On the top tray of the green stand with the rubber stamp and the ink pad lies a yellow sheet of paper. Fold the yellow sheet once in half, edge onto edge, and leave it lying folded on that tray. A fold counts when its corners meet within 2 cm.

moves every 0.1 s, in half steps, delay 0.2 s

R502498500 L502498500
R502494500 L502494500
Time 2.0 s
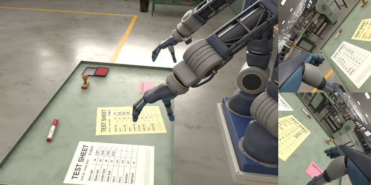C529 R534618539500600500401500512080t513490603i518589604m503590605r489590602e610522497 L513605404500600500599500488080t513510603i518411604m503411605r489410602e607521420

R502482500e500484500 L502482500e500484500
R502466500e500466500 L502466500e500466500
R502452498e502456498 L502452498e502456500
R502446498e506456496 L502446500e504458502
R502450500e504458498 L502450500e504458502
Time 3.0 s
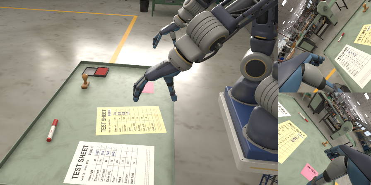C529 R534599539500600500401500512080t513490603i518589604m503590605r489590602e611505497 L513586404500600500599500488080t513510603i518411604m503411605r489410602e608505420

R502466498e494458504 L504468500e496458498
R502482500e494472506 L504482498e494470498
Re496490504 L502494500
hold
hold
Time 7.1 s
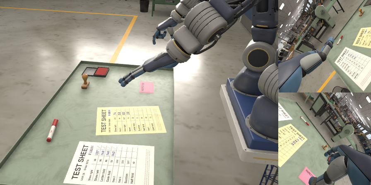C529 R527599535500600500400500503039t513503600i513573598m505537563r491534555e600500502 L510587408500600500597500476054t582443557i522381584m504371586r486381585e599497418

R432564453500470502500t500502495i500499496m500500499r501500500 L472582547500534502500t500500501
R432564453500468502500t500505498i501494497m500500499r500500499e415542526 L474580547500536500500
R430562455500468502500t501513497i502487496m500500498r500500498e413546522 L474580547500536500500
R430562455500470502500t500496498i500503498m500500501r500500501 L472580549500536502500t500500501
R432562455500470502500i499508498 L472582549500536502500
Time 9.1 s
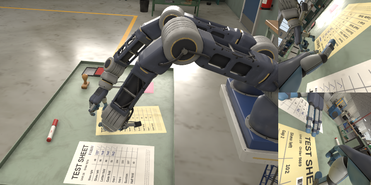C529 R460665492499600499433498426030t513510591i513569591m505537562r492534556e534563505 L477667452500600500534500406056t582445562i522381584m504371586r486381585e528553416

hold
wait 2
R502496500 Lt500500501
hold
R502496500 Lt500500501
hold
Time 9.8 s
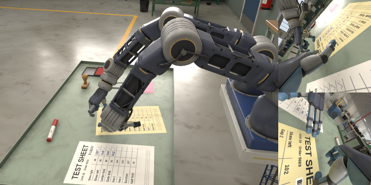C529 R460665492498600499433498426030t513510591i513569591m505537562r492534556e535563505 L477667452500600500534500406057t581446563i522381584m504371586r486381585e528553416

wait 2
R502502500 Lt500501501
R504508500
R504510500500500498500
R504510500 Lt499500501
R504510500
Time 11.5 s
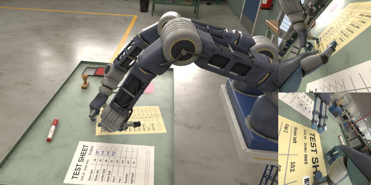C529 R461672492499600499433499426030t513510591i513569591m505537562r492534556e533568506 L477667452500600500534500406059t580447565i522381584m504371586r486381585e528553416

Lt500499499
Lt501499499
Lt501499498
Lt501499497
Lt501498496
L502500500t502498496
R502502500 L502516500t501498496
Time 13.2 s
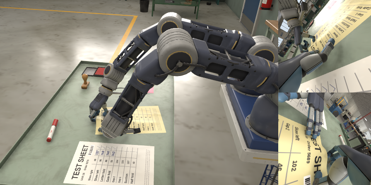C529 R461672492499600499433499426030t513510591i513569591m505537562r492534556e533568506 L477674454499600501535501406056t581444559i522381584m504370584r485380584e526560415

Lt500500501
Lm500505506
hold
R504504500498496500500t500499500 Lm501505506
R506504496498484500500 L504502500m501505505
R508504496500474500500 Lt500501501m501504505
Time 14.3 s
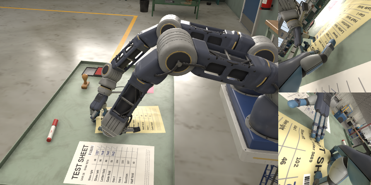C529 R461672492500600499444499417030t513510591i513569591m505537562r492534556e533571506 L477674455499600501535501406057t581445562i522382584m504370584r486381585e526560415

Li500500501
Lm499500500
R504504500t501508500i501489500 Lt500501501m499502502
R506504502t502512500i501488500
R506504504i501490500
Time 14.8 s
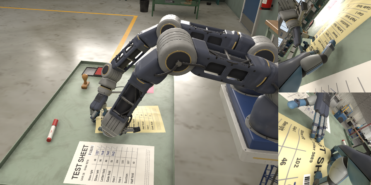C529 R461672492500600499444499417028t512510591i513566591m505537562r492534556e533571506 L477674455499600501534501406058t581445563i522381583m503369583r485380584e526560416

R506504504i500498500 Lt500500501m500499499
R508504506t500497499i500499499m500500499r500500499 Lm500495493
R508504506t500499499i501496498m500500497r500500498 Lm500497495
R506502506t500501499i501493498r500500497 Lt499501501m500501501
R506502506t500503500m500500497 Lm500504505
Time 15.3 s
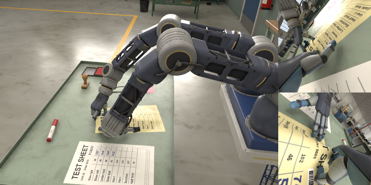C529 R463672493500600499444499417015t514519589i514557590m505537561r492534555e533570507 L477674455500600501534501406060t581446564i522381584m503367580r485380584e526560416

R506500506t501504500i501495499m500500497r500500498 Li500501500m500504505
R506500506t501504500i501495500r500500498
R506498504502500498500m500500497r500500498 Lt500500501
R506492502508504494500t500501501i500498501r500500498 Li501499499
R504488498512510493500i500499501m500500498r500500498 Li501498498
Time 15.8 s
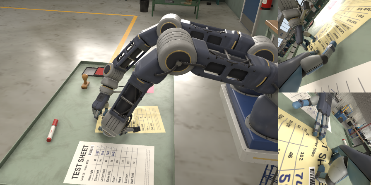C529 R463673494500600499444500417005t515525589i516549590m505537557r492534551e533570508 L477674455500600501534501406059t580447565i521382584m503370584r486381584e526560416

R504486498514518491500i500499501r500501499 Li500499499
R504488498512524491500m500500501r500501500 Li500501500
R506492498508530492500m500500502r500501502 Li500501501
R506494500504536496500m500500503r500500502 Li500501501
R506496500500538500500m500500503r500499502 Lt500500499
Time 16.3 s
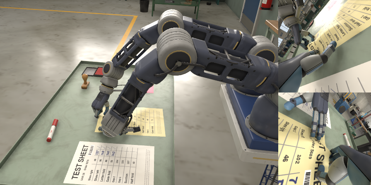C529 R465670494510599509430513429004t514525590i516548591m505537556r492535550e533564499 L477674455500600501534501406059t580447566i522381584m504370584r486380584e526560416

R504498498500536500500t500500501m500500503r500499502
R504498500500536500500 Lt501500499
R504498498502536500500r500500502 Lt501500499
R504498500502536500500m500500501e501490476 Lt501499498
R504498498500536498500
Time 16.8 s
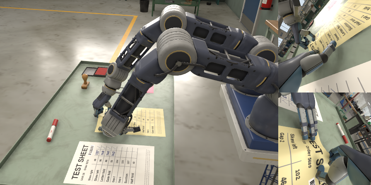C529 R466670494513599505409514460004t514525591i516548591m505537560r492534553e534559497 L477674455500600501534501406058t581447564i522381584m504370584r486380584e526560416

R504498498500536498500m500500501 Lt500499498
R504498498500536500500 Lt500499498
R502498498502534500500 Lt500500499
R502498500502532500500 Lt500500501
R502498498500524500500 Lt500500501
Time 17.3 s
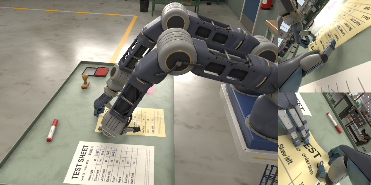C529 R466670494515599501402515488004t514525591i516548591m505537561r492534554e535557490 L477674455500600501534501406057t581446562i522381584m504370584r486380584e526560416

R502496500500516500500
R502498500 Lt500500501
hold
R502498500500500500500m500500501
Lt499501501
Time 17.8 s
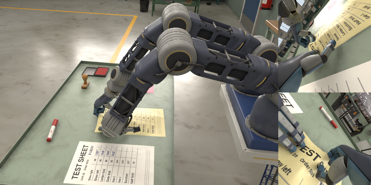C529 R466670494515599499401515501004t514525591i516548591m505537561r492534554e535557485 L477674455500600501534501406058t581446563i522381584m504370584r486380584e526560416

hold
hold
R506502500500504504500t501501499i500499500 L504492492t502503500
R508502500500508508500t500504498i500496499m500500499 L505482484t502503500
R510500500502510510500t501506498i501494498m500500497r500500498 L505476480t502503500
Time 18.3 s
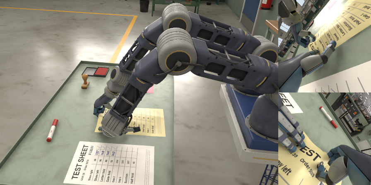C529 R466671493513599499401513503004t515526590i516547591m505537561r492534554e535557487 L477674454500600500534500406059t581448564i522382584m504371585r486381585e526559415

R506486498501510514500t501506498e516514641 L509474472t502503500
R502480494501514520500t501505498i501495498m500500497r500500498e515520607 L518472443t502503500
R500476496501514520500t500504499m500500497r500500498e513512565 L529470421t502503500
R502478494499508514500t500504499i500496499r500500498 L543472424500504500500t502503500
R502476498502504508500t500504499m500500497r500500498 L561480443500508498500t502503500
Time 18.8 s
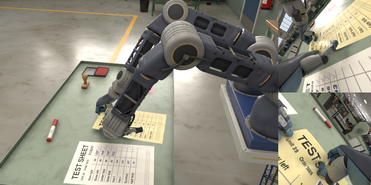C529 R467668493501600500401500513000t515531588i517542589m506537557r492534551e539558516 L481667442500600500534500406062t584452564i522382584m503371585r486381585e529552408

R504470500508504510500t500505499r500500498 L582490465500514498500t502503500e521470471
R506464498511506513500i501495498m500500498r500501498 L595498486500520500500
R508458500513506517500t500506498m500501498 L602502498498524500500t501502500
R508452498515506519500r500501499 L596502502498522498500t501501500
R508448502513504521500i501494497r500501499 L578502503500516498500
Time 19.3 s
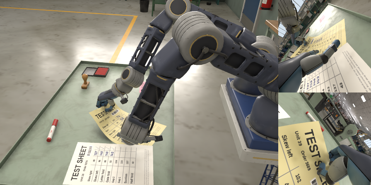C529 R467659493490599508402488517000t515531590i517542591m506537554r492535548e541553517 L502665434500600499521499402066t586455564i522382584m503371585r486381585e535544399

R508442502509502520500t501506497 L554500502500512498500
R510438508505500520500e521470517 L530500501
R510434510501498522500 L510498500500502500500
R510430510499496522500t501507497 Lt500499500
R510430508499496522500
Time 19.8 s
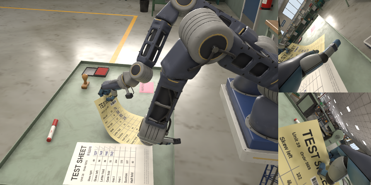C529 R469642495469594515407467517000t515532590i516542591m506538553r492536547e546545519 L514666434501600499511499401066t587456564i522382584m503371585r486381585e538543395

R510440508499496518500
R508456508499498514500
R504476504
hold
R502498500
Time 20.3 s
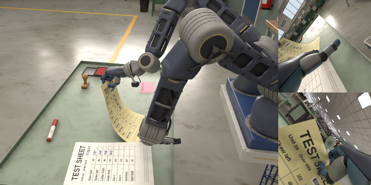C529 R470631497458590514412456515000t514532590i516542592m506538553r492536547e552537522 L514666434501600499511499401066t587455564i522382584m503371585r486381585e538543395

hold
hold
hold
hold
hold
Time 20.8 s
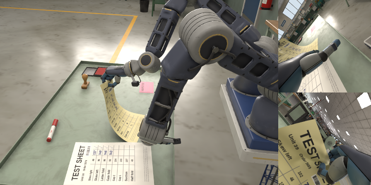C529 R470631497458590514411456515000t514532590i516542592m506538553r492536547e552537522 L514666434501600499511499401066t587455564i522382584m503371585r486381585e538543395

hold
hold
hold
hold
hold
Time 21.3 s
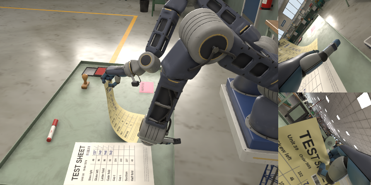C529 R470631497458590514411456515000t514532590i516542592m506538553r492536547e552537522 L514666434501600499511499401066t587455564i522382584m503371585r486381585e538543395

hold
hold
hold
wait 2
R498498502506500500500
R494498502514500501500
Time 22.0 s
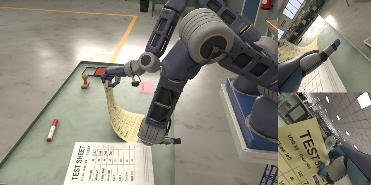C529 R470631497458590514411456515000t514532590i516542592m506538553r492536547e552537522 L514666434501600499511499401066t587455564i522382584m503371585r486381585e538543395

R488496503520498501500e489506481
R486496503524500501500e487508479
R486498505524500501500e485508473
R486498503524500501500e485506471
R490498504520500499500
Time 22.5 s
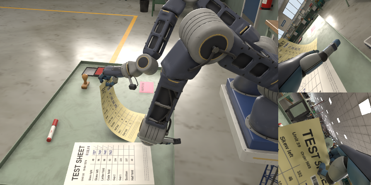C529 R466631498458586529412454507000t514532590i516542592m506538553r492536547e549538517 L514666434501600499512499401066t587455564i522382584m503371585r486381585e538543395

R494498502516500501500
R498498502
R500500502502500500500
R502498500
hold
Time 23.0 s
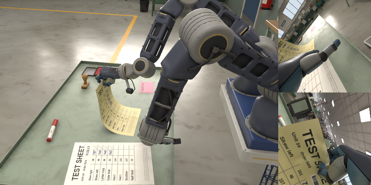C529 R464630499458582539411453502000t514532590i516542592m506538553r492536547e547539513 L514666434501600499511499401066t587455564i522382584m503371585r486381585e538543395

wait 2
L485500513500506500500
L467502529500512500500
L450502542500518502500
L442502548500522502500
R502498500 L444504546502520500500
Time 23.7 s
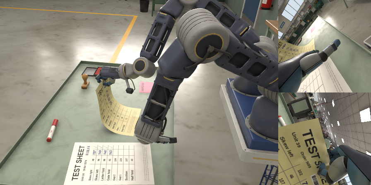C529 R464630499458582539411454502000t514532590i516542592m506538553r492536547e547539513 L509666438501600499506499400066t587455564i522382584m503371585r486381585e534545403

L456506536502516500500
L471510523500510502500e485522533
L481514513
R502498500 L488518505
L490522502
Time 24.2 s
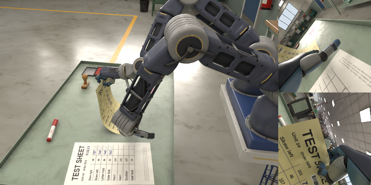C529 R464630499458582539411454502000t514532590i516542592m506538553r492536547e547539513 L497668447500600500491500400066t587455564i522382584m503371585r486381585e529551414

L490524504
R506500498 L492522504
R524504495502502504500 L496512502
R546510490502504508500
R563518487501506512500 Lm500501502
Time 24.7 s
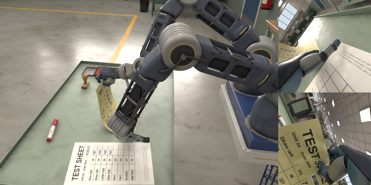C529 R465631499458582539412453502000t514532590i516542592m506538553r492536547e547539513 L494674449500600500491500400066t587455564i522382584m504370584r486380584e527557414

R569522485501508512500e486518493
R571526487503508514500e478532493
R567532487503504518500 Lm500499498
R563542489503502522500
R558550491503502522500
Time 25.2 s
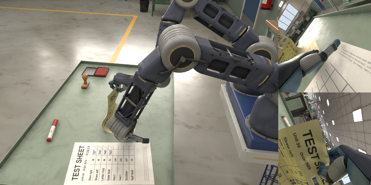C529 R481636495451576544418444505000t514532590i516542592m506538553r492536547e543545511 L494674449500600501491501400067t587455564i522381584m504370584r486380584e527557414

R550554492503500518500
R542558494503500512500
R530554495
R520548497e486560499 Lm499498498
R514542499e490550502
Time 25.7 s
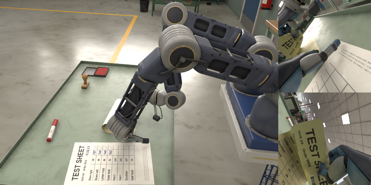C529 R494650493440566546427432504000t514532590i516542592m506538553r492536547e534565506 L494674449500600501491501400067t587455564i522381584m504370584r486380584e527557414

R510538500
R506522498 Lm500499499
R504508500 Lm501500501
Li500501501
hold
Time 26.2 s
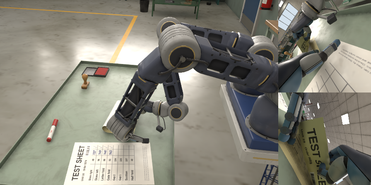C529 R496660492440566546427431504000t514532590i516542592m506538553r492536547e532574506 L494674449500600501491501400068t587455564i522381583m503368582r486380584e527557414

R500498502500500502500 Lm500501502
R492496504500500504500
R484496507500500506500 Lm500501501
R480494509500498508500 Lm500498498
R482494507502498508500
R490496506
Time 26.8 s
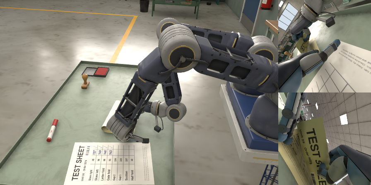C529 R493659494438563546430429504000t514532590i516542592m506538553r492536547e532574506 L494674449500600501491501400067t587455564i522381584m504370584r486380584e527557414

R498498502
hold
hold
hold
L497490486
L491482468
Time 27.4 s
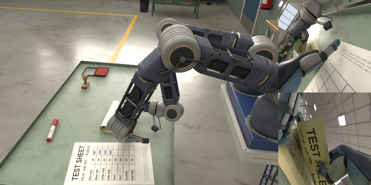C529 R491659495436562546431427503000t514532590i516542592m506538553r492536547e532574506 L494674449500600501491501400067t587455564i522381583m504369583r486380584e527557414

L484480443
L477482433498500498500
L456472452498504500500
L435458483500508500500
L424452503500508500500e489518532
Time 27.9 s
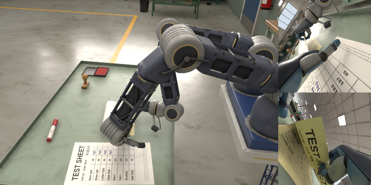C529 R491659495436562546431427503000t514532590i516542592m506538553r492536547e532574506 L485668436500600499490499401067t587455564i522382584m504369583r486381585e528556410

L426452509500508500500
L440460509500508500500
L458472506
L478484503500502500500
L494492502
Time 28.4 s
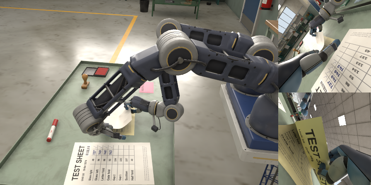C529 R491659494436562546431427503000t514532590i516542592m506538553r492536547e532574506 L470659438501600500484500401067t587455564i522382584m504369583r486381585e525561416

hold
hold
hold
hold
hold
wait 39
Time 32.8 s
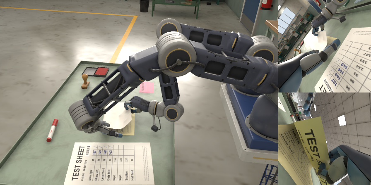C529 R491659495436562546431427503000t514532590i516542592m506538553r492536547e532574506 L469658438501600500483500401067t587455564i522382584m504369583r486381585e525562416

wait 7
L499498522500492502500
L496498548500484502500
L497496574500480502500
L496498588500480502500
L498500596500486500500
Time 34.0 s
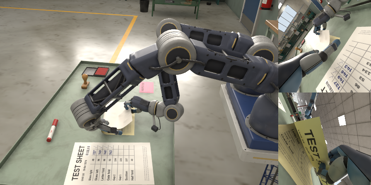C529 R491659495436562546431427503000t514532590i516542592m506538553r492536547e532574506 L468658445500600500491500400067t587455564i522382584m504369583r486381585e526559420

L500506590e498512554
L501510568e498516544
L502514544
L501518522
L502526510
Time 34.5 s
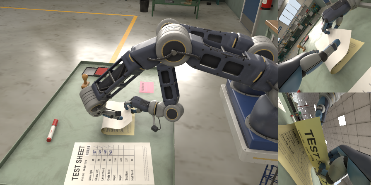C529 R491659494436562546431427503000t514532590i516542592m506538553r492536547e532574506 L468660466500600499499499400067t587455564i522382584m504369583r486381585e526561431

L502530502
L502530500
L500532498
L500532500
L502532500
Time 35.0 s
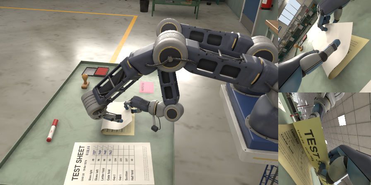C529 R491659495436562546431427503000t514532590i516542592m506538553r492536547e532574506 L468668468500600499499499400067t587455564i522382584m504369583r486381585e524568432

L502528498
L502516498
L502504500
hold
Lr499501501
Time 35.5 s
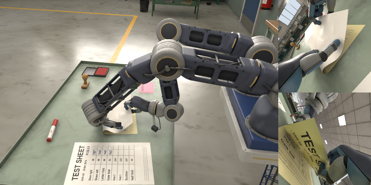C529 R491659495436562546431427503000t514532590i516542592m506538553r492536547e532574506 L468674468500600500499500400067t587455564i523381583m504368583r486381584e523573431

hold
hold
Lr499502502
Ri502493495
hold
hold
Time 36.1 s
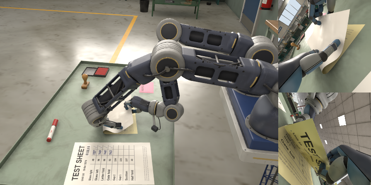C529 R491659495436562546431427503000t514532590i516542592m506538553r492536547e532574506 L468674468500600500499500400067t587455564i523381583m504368583r485381585e523573431

Rt501505498i501495496m500500501
Rt501499499i500503498m500500503r500499503 L502498500
Rt501492500i499512499m500499507r500499504 Lr500502502
Rt500490501i498513500m500499508r500499505
Ri499511501r500499505
Ri499505501m500500503r500499504
Ri500501500 Lr500501501
hold
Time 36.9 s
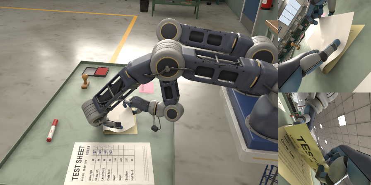C529 R491659495436562546431427503010t514523590i515556592m506536561r492534554e532574506 L468674468500600500499500400067t587455564i522381583m504368583r486381585e523572431

hold
L502498500500500500500r500500501
hold
hold
L502498500r500498498
R516486491
